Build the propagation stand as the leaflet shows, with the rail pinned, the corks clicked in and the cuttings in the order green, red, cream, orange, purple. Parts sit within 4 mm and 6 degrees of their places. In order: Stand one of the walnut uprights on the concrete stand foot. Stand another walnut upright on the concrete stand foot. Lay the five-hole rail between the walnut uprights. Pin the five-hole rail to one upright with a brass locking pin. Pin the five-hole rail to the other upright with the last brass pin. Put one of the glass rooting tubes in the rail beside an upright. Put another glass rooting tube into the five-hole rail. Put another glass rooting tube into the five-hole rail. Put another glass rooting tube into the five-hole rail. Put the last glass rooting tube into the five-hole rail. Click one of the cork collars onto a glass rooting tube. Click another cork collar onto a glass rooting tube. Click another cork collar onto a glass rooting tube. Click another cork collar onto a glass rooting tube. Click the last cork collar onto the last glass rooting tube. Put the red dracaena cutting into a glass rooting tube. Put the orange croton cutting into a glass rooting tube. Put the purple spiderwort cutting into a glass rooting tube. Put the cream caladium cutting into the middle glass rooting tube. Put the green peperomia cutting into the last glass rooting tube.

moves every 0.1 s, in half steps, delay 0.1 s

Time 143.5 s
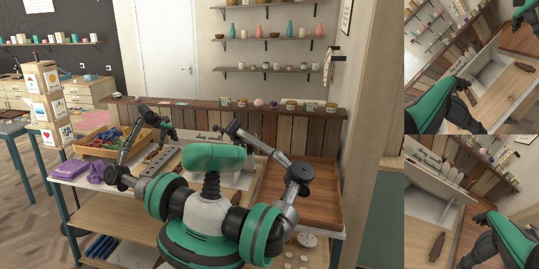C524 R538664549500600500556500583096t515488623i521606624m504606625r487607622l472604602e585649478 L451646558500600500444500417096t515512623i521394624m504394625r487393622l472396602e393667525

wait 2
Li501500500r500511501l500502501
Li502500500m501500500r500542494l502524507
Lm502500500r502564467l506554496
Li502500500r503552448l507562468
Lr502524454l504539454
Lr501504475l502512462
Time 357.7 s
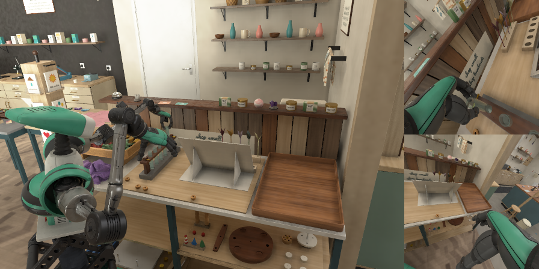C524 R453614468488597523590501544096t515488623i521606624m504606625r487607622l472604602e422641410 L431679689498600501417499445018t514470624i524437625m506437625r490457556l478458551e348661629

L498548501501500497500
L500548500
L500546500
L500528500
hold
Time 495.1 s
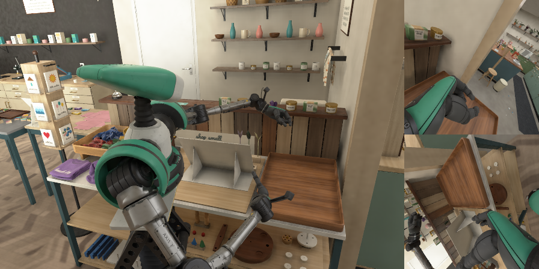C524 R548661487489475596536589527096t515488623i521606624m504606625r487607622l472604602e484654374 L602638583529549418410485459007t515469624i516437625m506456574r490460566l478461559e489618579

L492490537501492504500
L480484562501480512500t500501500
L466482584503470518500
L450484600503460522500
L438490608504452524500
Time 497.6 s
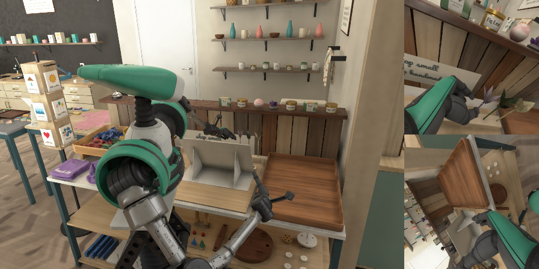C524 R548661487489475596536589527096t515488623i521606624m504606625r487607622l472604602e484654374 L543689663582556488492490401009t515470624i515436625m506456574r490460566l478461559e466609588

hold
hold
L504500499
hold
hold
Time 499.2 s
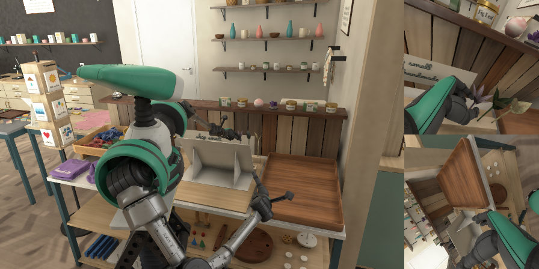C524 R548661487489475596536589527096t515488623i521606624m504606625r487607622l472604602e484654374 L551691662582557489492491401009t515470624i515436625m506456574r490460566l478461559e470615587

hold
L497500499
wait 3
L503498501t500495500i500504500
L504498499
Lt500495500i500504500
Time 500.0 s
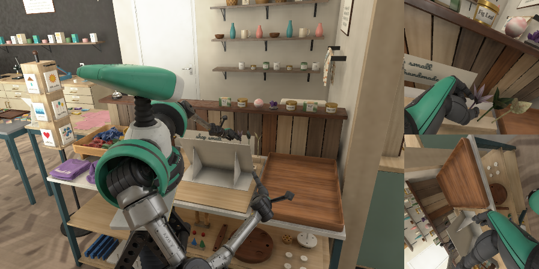C524 R548661487489475596536589527096t515488623i521606624m504606625r487607622l472604602e484654374 L551691662582557489492491401007t515468624i515437625m506456574r490460566l478461559e470615587

Lt500495500i500505500
Lt500495500
Lt500495500i501505500
L500500500t500495500i501505500
Lt500495500i501505500
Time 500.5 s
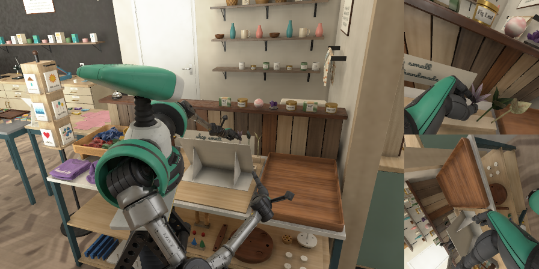C524 R548661487489475596536589527096t515488623i521606624m504606625r487607622l472604602e484654374 L551691662582557489492491401000t515462625i516443626m506456574r490460566l478461559e470615587

Lt500498500
Lt501495498i500504498m500500499r500500499l501500499
Lm500500497r500500497l501500498
Lt501493498i500505498
R503496501 L500496500i501505499m500500497r500500497l500500498
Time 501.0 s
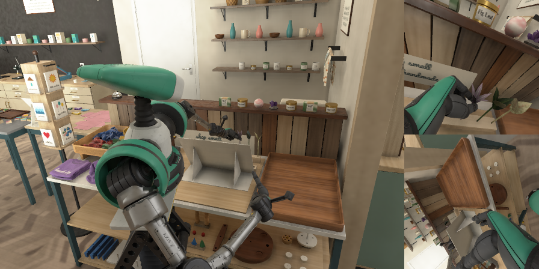C524 R548661487489475596536589527096t515488623i521606624m504606625r487607622l472604602e484654374 L551691662582557489492491401000t515460625i516446625m506456573r490460565l479461558e470616587

R518480505498506494500 L500478500
R537460508494510487500 L499456498
R556442510491514484500 L496448498
R567432509492518481500 L498446497
R559438508492516481500 L499438491499502498500
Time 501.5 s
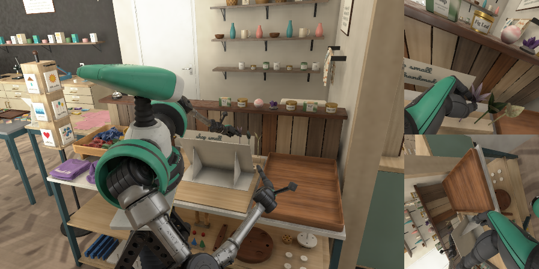C524 R558652489495481598547586520096t515488623i521606624m504606625r487607622l472604602e492649376 L551682662582557489493491401000t514459625i517446626m506456570r490460562l479461556e466606589

R543454507493512486500 L499430481
R524476503497508492500 L497422461497502499500
R507492500 L493420444496502501500
L494440449494504502500e461438493
L497464461494506502500
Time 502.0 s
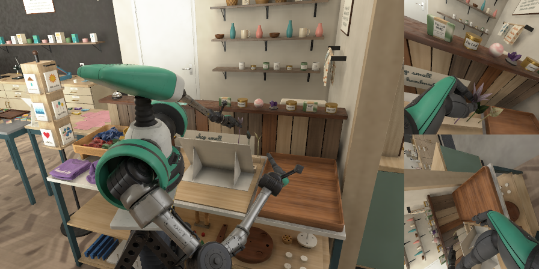C524 R566644491501484599556582513096t515488623i521606624m504606625r487607622l472604602e496647378 L551664655582556487492489401000t514459625i517446626m506456570r490460562l479461556e459589589

L501478470493506500500
L502480474493504500500
L503476476493504500500e472496498
L502476472493504500500e452518501
L503470466493506500500e442534501
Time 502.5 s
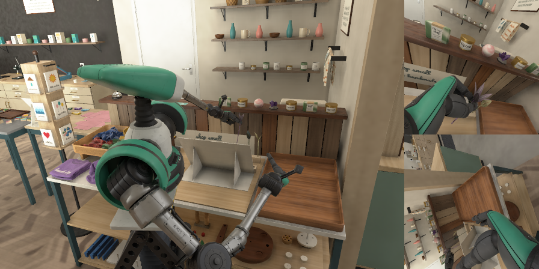C524 R566644491501484599556582513096t515488623i521606624m504606625r487607622l472604602e496647378 L551656646581556480488483402000t515459625i517446626m506456570r490460562l479461556e448584588

L507464457490508500500e450526498
L510458452489510498500e461514496
L515454448487512499500e471510496
L522442441486514497500
L527430433485518496500
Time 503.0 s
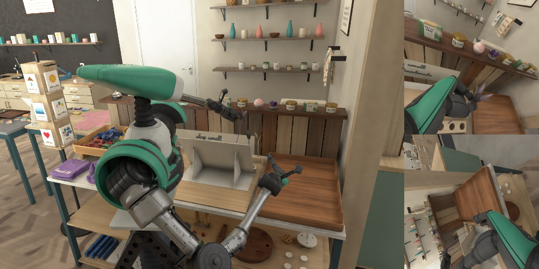C524 R566644491501484599556582513096t515488623i521606624m504606625r487607622l472604602e496647378 L553645634579552468480473406000t515458624i517447626m506456570r490460562l479461556e438588587

L529428429487520495500
L532426430491520494500t502496499m500500499r499499499l500500499
L537426433493520493500
L541428436495522493500
L543428436500522493500
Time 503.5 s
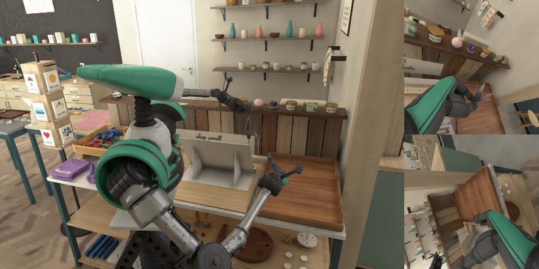C524 R566644490501484599556582513096t515488623i521606624m504606625r487607622l472604602e496647378 L562625614574544450462466414000t515458625i517447626m506456569r490459562l478460556e438590587

L546430439502522492500
L550432439503522491500
L553432436506522491500
L558436433510522493500
L562438431512524492500
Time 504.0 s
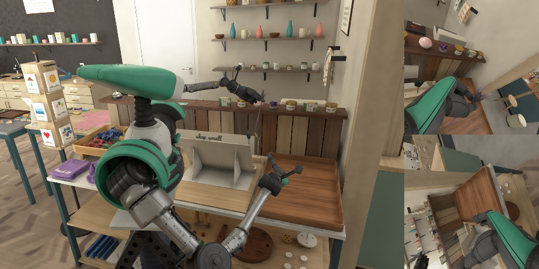C524 R566644491501484599556582513096t515488623i521606624m504606625r487607622l472604602e496647378 L576606597565542437443473423000t515458625i517447626m506456569r490459562l478461556e449592589

L563440432514522493500
L565444433514522493500
L567452432514520493500
L570456430515518494500
L572460428514516495500
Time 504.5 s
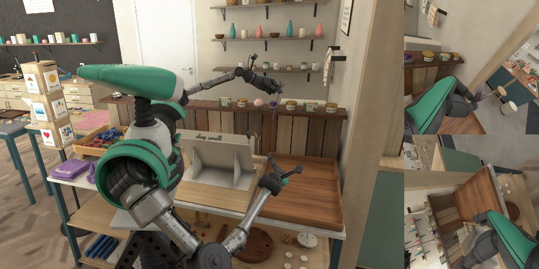C524 R566644491501484599556582513096t515488623i521606624m504606625r487607622l472604602e496647378 L593591578554547430426486434000t515458625i517447626m506456569r490459562l478461556e472598588

L572468431511512498500e592508471
L564478438506506498500e576498469
L554484448
L539492461
L525496473
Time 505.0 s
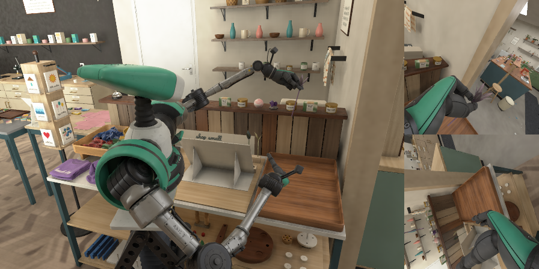C524 R566644490501484599556582513096t515488623i521606624m504606625r487607622l472604602e496647378 L610585563549552429421492440000t516458625i517447626m506456569r490459562l478461556e490599581

L511498488
hold
hold
hold
B498500503
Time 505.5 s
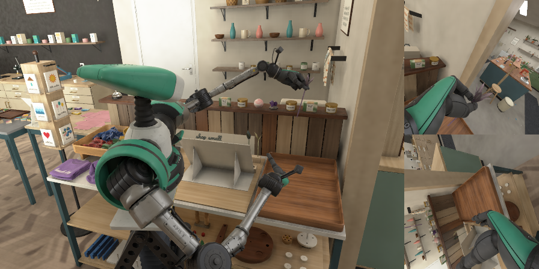C524 R566644491501484599556582513096t515488623i521606624m504606625r487607622l472604602e496647378 L613585559549551430421492439000t516458625i517447626m506456569r490459562l478461556e494599579

B488499514
B474497532
B461496547
B453495557
B450494561
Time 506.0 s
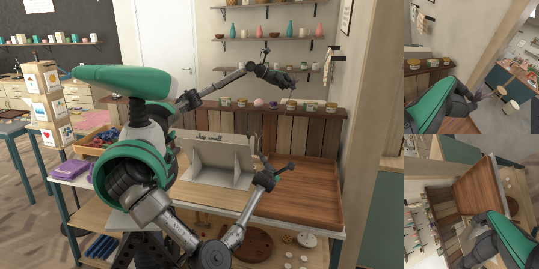C524 R551644503490484598553582519096t515488623i521606624m504606625r487607622l472604602e491647384 L590586576556552435428491431000t516458625i517447626m506456569r490459562l478461556e462599583

B453494557
B462496546
B475497531
B489499515
B494504511
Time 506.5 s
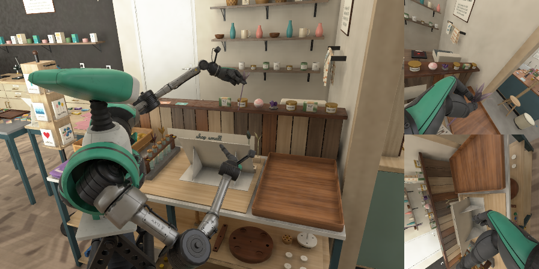C524 R520643517474484595551582527096t515488623i521606624m504606625r487607622l472604602e484647390 L546583596567551446441492420000t516458625i517447626m506456569r490459562l478461556e428599583

B489511521
B482518535
B476523545
B472525551
B471526553
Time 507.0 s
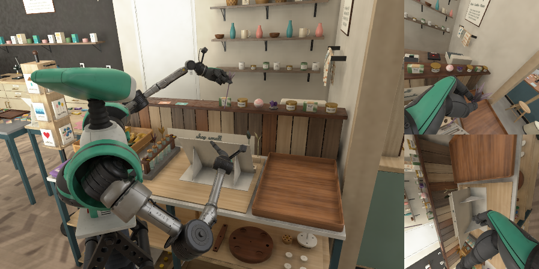C524 R503644536462484591546582533096t515488623i521606624m504606625r487607622l472604602e481647407 L520585618573551454451492413000t516458625i517447626m506456569r490459562l478461556e397599590

B474524550
B478521543
B484516533
B490509519
B496505510
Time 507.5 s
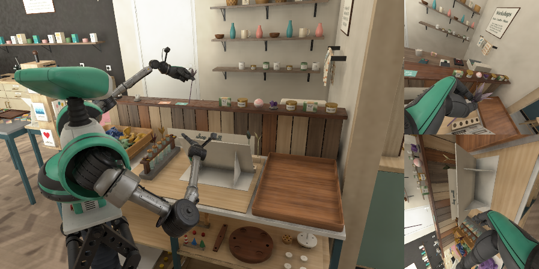C524 R474644557449484584541582540096t515488623i521606624m504606625r487607622l472604602e474647424 L478585640579551466465492407000t516458625i517447626m506456569r490459562l478461556e366599594

B500510512
B501521522
B500531533
B500538542
B500543548
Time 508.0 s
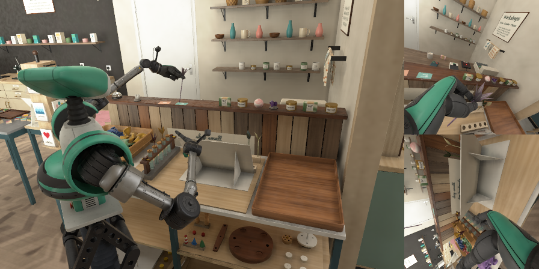C524 R463644572442484580537582544096t515488623i521606624m504606625r487607622l472604602e472647444 L460584655581552473473492404000t516458625i517447626m506456569r490459562l478461556e347599602

B499544550
Lt500496499 B499542548
B500536542
B500528532
B500518521
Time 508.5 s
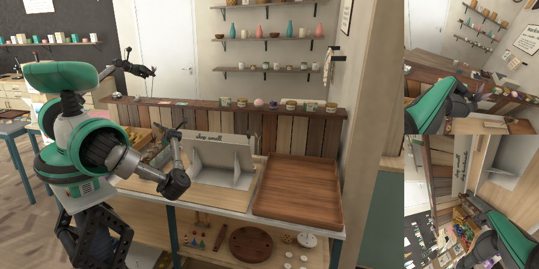C524 R431644603429485568529582549096t515488623i521606624m504606625r487607622l472604602e465647476 L413585684585551487490492401000t515458625i517447626m506456569r490459562l478461556e316599611

hold
hold
hold
hold
hold
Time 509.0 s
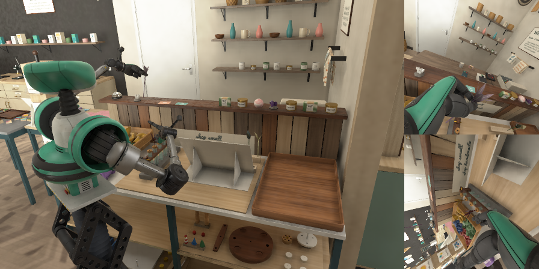C524 R428644605427484566528582550096t515488623i521606624m504606625r487607622l472604602e464647478 L408584686585551490493492401000t515458625i517447626m506456569r490459562l478461556e313599611

hold
hold
hold
hold
hold
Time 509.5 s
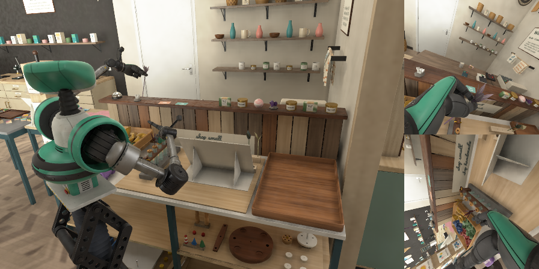C524 R427644606427484567528582550096t515488623i521606624m504606625r487607622l472604602e464647478 L407585687585551490493492401000t515458625i517447626m506456569r490459562l478461556e313599611

R500506500e502506500 L500506500e502510500
R498518501e502516500 L498518501e504522501
R500530502e504528501 L500532502e503536503
R500538500e506538501 L502536500e503544503
R500546498e504546501 L502546500e503552503
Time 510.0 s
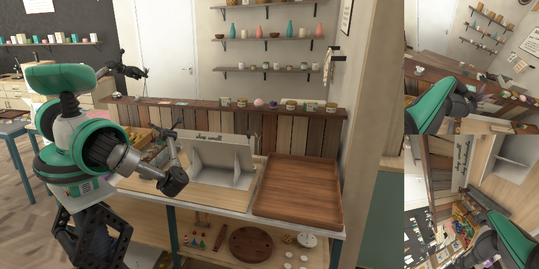C524 R427648606427484567528582550096t515488623i521606624m504606625r487607622l472604602e464650478 L407589687585551490493492401000t515458625i517447626m506456569r490459562l478461556e313603612

R500550498e502546500 L502550500e500552502
R500544500e504542501 L500544500500500500500e500546502
R500540500e506542501 L498538500e501544502
R500538500e505544503 L500538500e503546505
R500540500e505544503 L502542499e503546505
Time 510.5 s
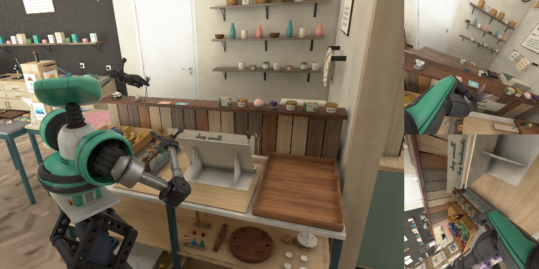C524 R427661606427484567528582550096t515488623i521606624m504606625r487607622l472604602e466662478 L407602687585551490493492401000t515458625i517447626m506456569r490459562l478461556e313616612

R500542500500500502500e506544501 L502542499e501546504
R500542500e506546501 L500542500e499544504
R500542500e506548501 L498542500e501546504
R500542500e506548501 L498542500e501546504
R500540500e506546501 L500542500e501546504
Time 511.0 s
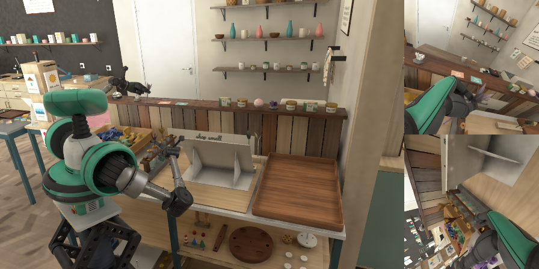C524 R427674606427484567527583550096t515488623i521606624m504606625r487607622l472604602e467678479 L408615687585551490493492401000t515458625i517447626m506456569r490459562l478461556e313632614

R500536500e507544504 L502536500e503542505
R500538498e508546502 L500538500e503544505
R500542498e506548501 L500540498e501546504
R500538500e505548503 L500538500e501544504
R498534500e507546506 L498536500e501542506
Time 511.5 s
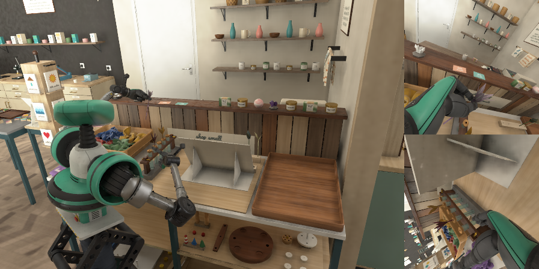C524 R427685606427484567527583549096t515488623i521606624m504606625r487607622l472604602e469690480 L408626687585551490493492401000t515458625i517447626m506456569r490459562l478461556e313644615

R498538500e507548504 L499538498e501544506
R500536500e507548504 L499534498e502546507
R500524500e509546506 L499524498e506544508
R500514500500500498500e507534506 L499512498e504532507
R498504500 Le503514503
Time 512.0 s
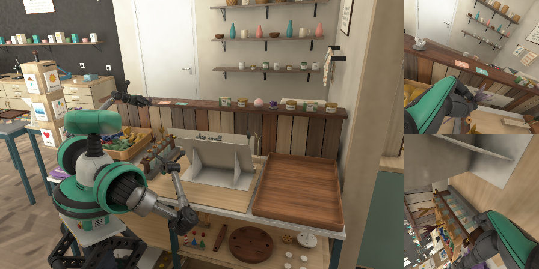C524 R427694606427484567527583549096t515488623i521606624m504606625r487607622l472604602e471703481 L408635687585551490493492401000t515458625i517447626m506456569r490459562l478461556e314656617

L497496497
R499500498
hold
hold
L511510507499506496500
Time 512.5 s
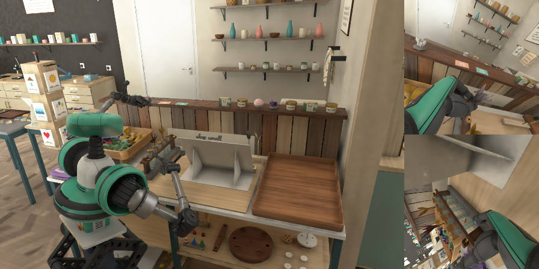C524 R427693606427484567528582550096t515488623i521606624m504606625r487607622l472604602e471702481 L407634687585551490493492401000t515458625i517447626m506456569r490459562l478461556e314656616

L520514511496510491500
L535518517495514488500
L548520522495520485500
L562520525494524482500
L567522520493524480500
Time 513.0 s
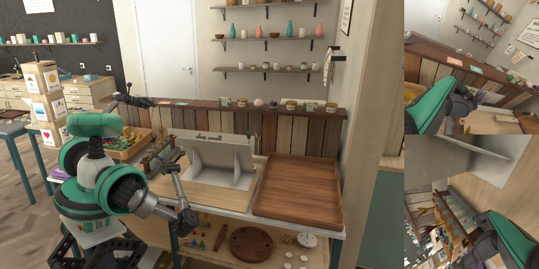C524 R427694606427484567528582550096t515488623i521606624m504606625r487607622l472604602e471702481 L414637690588543478481490402000t515458625i517447626m506456569r490459562l478461556e321659619

L567522506494524480500
L557524493496522483500
L542528487495518486500
L526532488497514489500
L513532491
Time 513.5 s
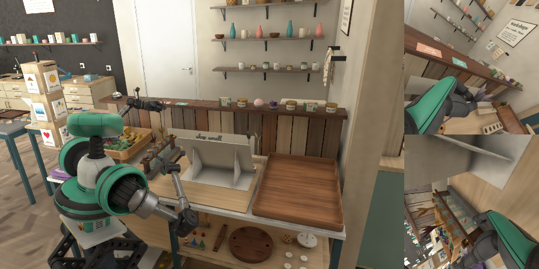C524 R427694606427484567528582550096t515488623i521606624m504606625r487607622l472604602e471703481 L431644690586526456457490410000t515458625i517447626m506456569r490459562l478461556e339665621

L505530497
L500518498
L500506498
hold
hold
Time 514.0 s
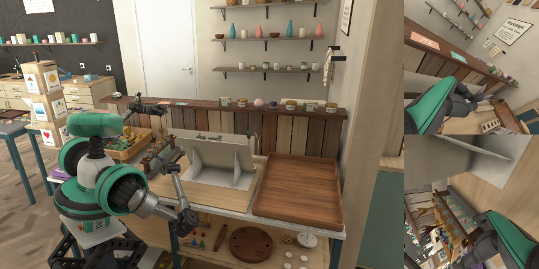C524 R427694606427484567528582550096t515488623i521606624m504606625r487607622l472604602e471702481 L432649689586525454455490411000t515458625i517447626m506456569r490459562l478461556e339667621

hold
hold
L498500500
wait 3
L492508498499502494500
L484514496499502487500
L488510497498500491500
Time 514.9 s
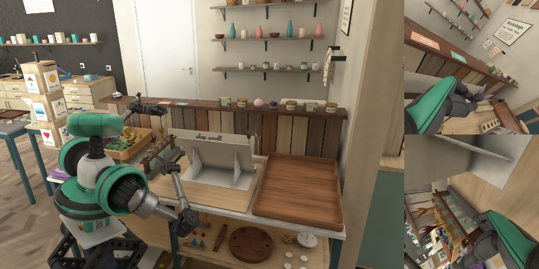C524 R427694606427484567528582550096t515488623i521606624m504606625r487607622l472604602e471703481 L431650688586522454454491411000t515458625i517447626m506456569r490459562l478461556e337669620

hold
hold
hold
hold
L500502500
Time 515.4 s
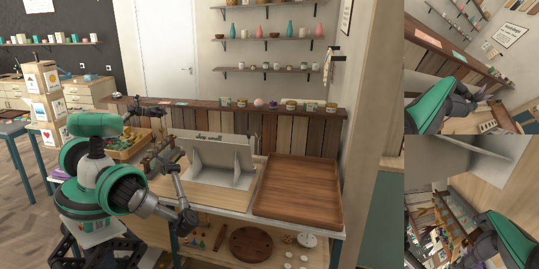C524 R427694606427484567528582550096t515488623i521606624m504606625r487607622l472604602e471703481 L430651688586519454454492411000t515458625i517447626m506456569r490459562l478461556e336670620

L500502498500500498500
L500504498
L500506500
L498508500
L500508500
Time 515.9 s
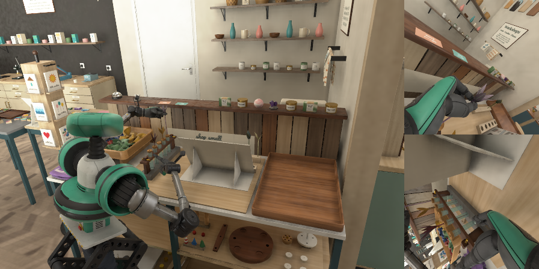C524 R427694606427484567528582550096t515488623i521606624m504606625r487607622l472604602e471703481 L430652688587519454454493411000t515458625i517447626m506456569r490459562l478461556e336671620

L500510500
L500514500
L500514500t501496499
L500510500
L498506500
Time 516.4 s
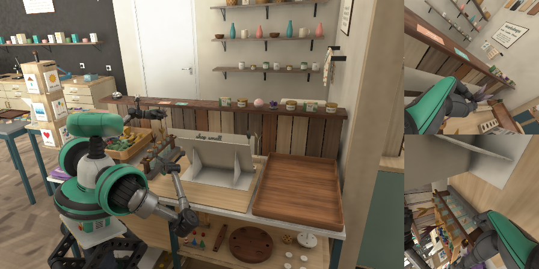C524 R427694606427484567528582550096t515488623i521606624m504606625r487607622l472604602e471703481 L430655688587519454454493411000t515458625i517447626m506456569r490459562l478461556e336672619

hold
hold
hold
L502520499498500500500
L504542499
L504556499t500496499
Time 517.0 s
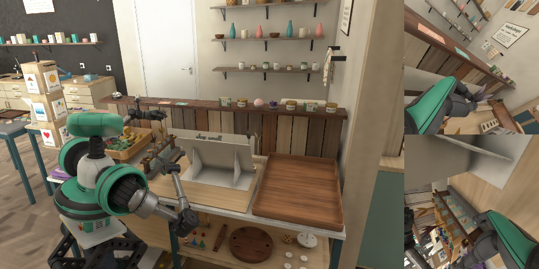C524 R427694606427484567528582550096t515488623i521606624m504606625r487607622l472604602e471703481 L430659688587518453454492412000t515458625i517447626m506456569r490459562l478461556e336675619

L502564499
L500568498
L500566500
L500562500
L502554500
